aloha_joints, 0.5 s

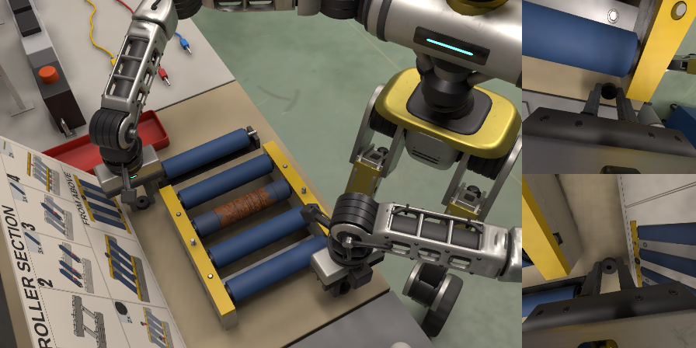R joints 96 61 -114 79 -83 72 -44, 480 -413 19, 0 0 -100, 87 -48 0, 27. L joints 77 14 -89 90 77 -88 -43, 428 4 19, 0 0 -100, -88 48 0, 27. Torso joints 404. Camera 803 134 842, -48 -37 -79, -55 83 -5
[1.343, 0.252, -1.546, 1.564, 1.350, -1.537, -0.757, 0.24, 1.676, 1.059, -1.998, 1.384, -1.457, 1.251, -0.768, 0.24, 0.404]

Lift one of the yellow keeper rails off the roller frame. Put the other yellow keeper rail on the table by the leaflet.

[1.346, 0.252, -1.545, 1.566, 1.353, -1.540, -0.764, 0.34, 1.680, 1.061, -1.996, 1.387, -1.458, 1.256, -0.767, 0.34, 0.404]
